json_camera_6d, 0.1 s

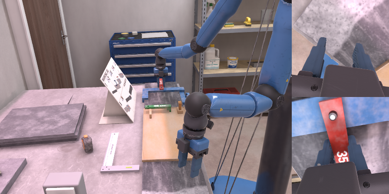R 107 -86 1748, 5 91 42, -100 4 2, 27. L 138 230 805, -6 93 36, -55 -33 76, 48. Base. Camera 689, -5 -91 -41
{"right": {"position": [0.107, -0.086, 1.748], "rotation": [-0.004, 0.419, -0.908, -0.999, 0.041, 0.023], "gripper": 0.027}, "left": {"position": [0.138, 0.230, 0.805], "rotation": [-0.831, 0.155, -0.535, -0.554, -0.331, 0.764], "gripper": 0.048}, "base": [0.000, 0.000, 0.000]}

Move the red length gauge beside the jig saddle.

{"right": {"position": [0.107, -0.083, 1.748], "rotation": [-0.004, 0.421, -0.907, -0.999, 0.041, 0.023], "gripper": 0.000}, "left": {"position": [0.138, 0.230, 0.805], "rotation": [-0.831, 0.155, -0.535, -0.554, -0.331, 0.764], "gripper": 0.048}, "base": [0.000, 0.000, 0.000]}
